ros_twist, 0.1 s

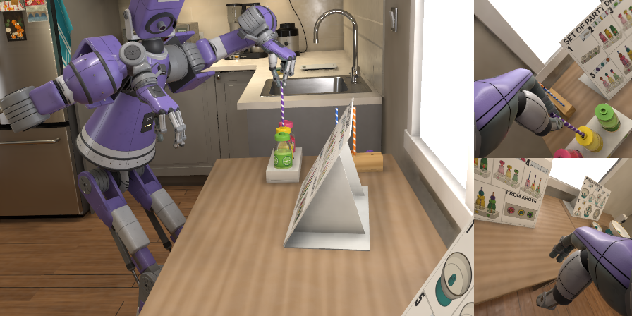R 405 -289 227, -1 0 -100, 97 -24 -1, 67, tips 15 6 125, 24 88 126, 7 88 125, -10 40 66. L 436 215 288, 0 0 -100, -99 -16 0, 0, tips 16 -34 125, 17 -52 126, 6 -46 62, -11 -43 56. Base. Camera 1312 -1229 548, -57 77 -28, 81 58 -6

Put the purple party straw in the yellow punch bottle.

right_twist: {linear: {x: 0.000, y: 0.000, z: 0.000}, angular: {x: 0.00, y: 0.00, z: 0.00}}
right_gripper: {position: 0.067}
right_thumb: {thumb_x: 0.000, thumb_y: 0.000, thumb_z: 0.000}
right_index: {index_x: 0.000, index_y: 0.000, index_z: 0.000}
right_middle: {middle_x: 0.000, middle_y: 0.000, middle_z: 0.000}
right_ring: {ring_x: 0.000, ring_y: 0.000, ring_z: 0.000}
left_twist: {linear: {x: 0.003, y: -0.007, z: -0.026}, angular: {x: 0.00, y: 0.00, z: 0.00}}
left_gripper: {position: 0.000}
left_thumb: {thumb_x: 0.000, thumb_y: 0.000, thumb_z: 0.000}
left_index: {index_x: 0.000, index_y: 0.000, index_z: 0.000}
left_middle: {middle_x: 0.000, middle_y: 0.000, middle_z: 0.000}
left_ring: {ring_x: 0.000, ring_y: 0.000, ring_z: 0.000}
cmd_vel: {linear: {x: 0.000, y: 0.000}, angular: {z: 0.00}}
